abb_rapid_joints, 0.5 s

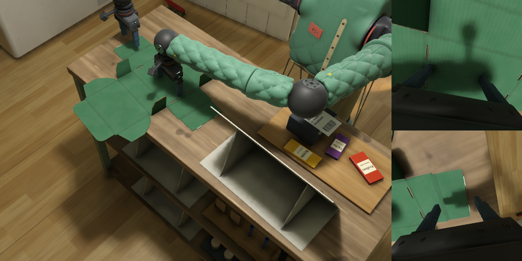R joints 124 76 -117 105 -78 92 -147, 682 -554 43, 1 6 -100, -9 -99 -6, 80. L joints 103 0 -96 83 103 -85 76, 719 -284 15, 0 0 -100, -9 -100 0, 110. Torso joints 450. Camera 1406 545 1218, -41 -41 -81, -71 70 1
T_ROB_R: MoveAbsJ [124.3,75.9,-117.2,105.1,-78.4,91.9,-146.9], vmax, fine, tool0;
T_ROB_R: g_MoveTo 79.9;
T_ROB_L: MoveAbsJ [102.9,0.2,-96.1,82.5,103.1,-85.5,76.0], vmax, fine, tool0;
T_ROB_L: g_MoveTo 109.7;
Set_torso [450.2];

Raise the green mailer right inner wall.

T_ROB_R: MoveAbsJ [123.0,76.0,-117.3,105.5,-79.0,90.6,-146.8], vmax, fine, tool0;
T_ROB_L: MoveAbsJ [102.4,0.0,-96.5,82.4,103.0,-85.1,76.0], vmax, fine, tool0;
Set_torso [448.9];
